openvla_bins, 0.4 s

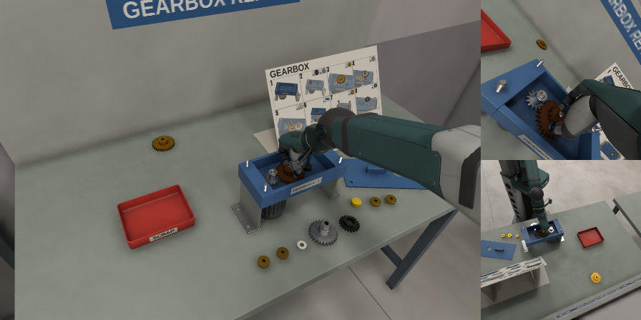R 126 20 802, 6 69 72, -46 -62 64, 17, tips 15 25 124, 15 69 125, 6 43 65. Base. Camera 699, 3 -73 -69

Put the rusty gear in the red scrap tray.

129 117 117 128 128 128 5 128 128 128 128 128 128 128 129 127 128 128 128
